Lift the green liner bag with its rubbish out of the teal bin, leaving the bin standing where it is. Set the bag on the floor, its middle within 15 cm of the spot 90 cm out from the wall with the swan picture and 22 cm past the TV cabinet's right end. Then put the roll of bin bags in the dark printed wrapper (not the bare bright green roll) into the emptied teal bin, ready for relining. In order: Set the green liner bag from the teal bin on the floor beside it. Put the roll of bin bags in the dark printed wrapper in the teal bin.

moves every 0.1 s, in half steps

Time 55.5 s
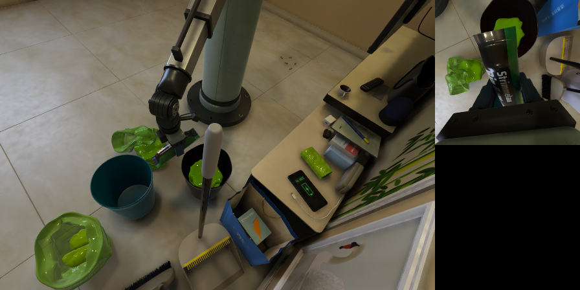C555 R477662355509599505556499417050e482594375

R390500472507504493500
R390500472504504493500
R390502472504506493500
R390502472506506494500
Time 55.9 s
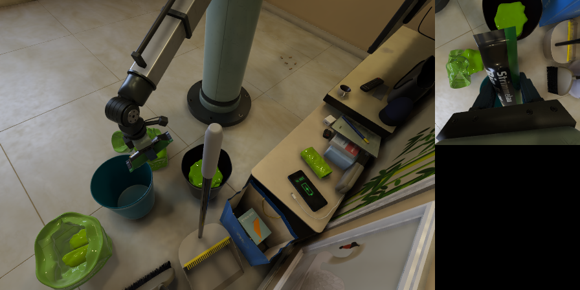C555 R454662350515598509553499415050e458596367

R393506472506504494500
R393512472506504494500
R397532473504504493500
R407552478506504494500
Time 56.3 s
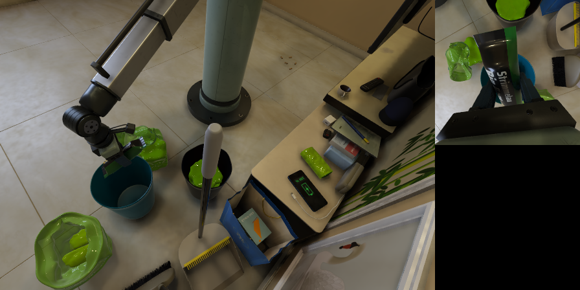C555 R433667344520597512551500414050e436600358

R421576481
R441582484501502499500
R465556492
hold
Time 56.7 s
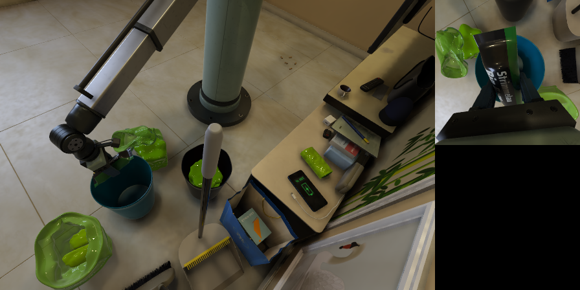C555 R422680342522597513550500413050e422614354

R500498500
hold
R501506499
R500542500
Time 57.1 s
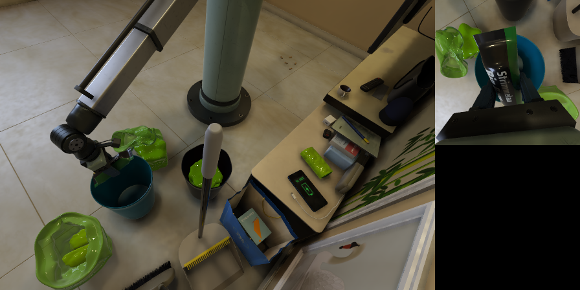C555 R422681342521597513550500413050e422615354

R501586501
R500612503
R501612501499500501500
R500612503
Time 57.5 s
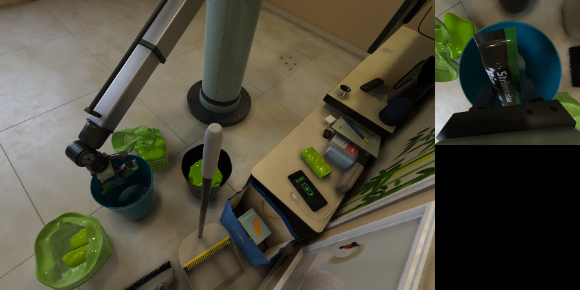C555 R423703342521597512550500413050e422633354

R501612501
R500614503
R500612500
R500612500
